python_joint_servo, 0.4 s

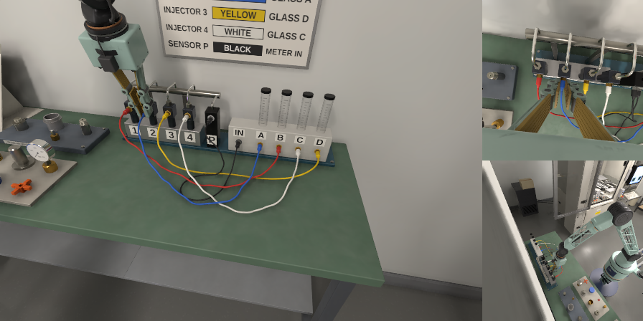R joints 22 34 105 13 27 -32, 814 -282 146, 28 -1 -96, -1 -100 0, 12. Torso joints 129. Base. Camera 159 -681 508, 78 11 -61, 16 -99 3
arm.servo_j([0.385, 0.588, 1.830, 0.223, 0.466, -0.563])
arm.gripper.move(0.012)
torso.move(0.129)
base.move(0.000, 0.000, 0.000)

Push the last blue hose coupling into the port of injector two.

arm.servo_j([0.385, 0.588, 1.830, 0.223, 0.466, -0.562])
arm.gripper.move(0.026)
